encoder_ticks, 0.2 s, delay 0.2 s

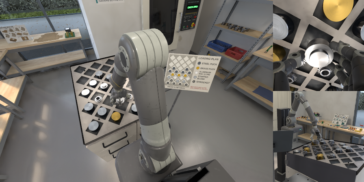R joints 0 17 3 126 -14 29 -69, 537 6 111, 21 -3 -98, 35 94 4, 68, tips 0 -45 176, 30 35 177, 0 46 178, -30 36 178. Torso joints 828. Base. Head -27 48. Camera 11 120 798, 60 -31 -74, -45 -89 0
2051,2245,2078,3481,1885,2377,1267,68,0,-45,176,30,35,177,0,46,178,-30,36,178,828,0,0,2048,1740,2591

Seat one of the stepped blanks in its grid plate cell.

2062,2286,2068,3511,1894,2296,1283,53,0,-15,168,30,23,175,0,24,174,-30,24,175,828,0,0,2048,1741,2591
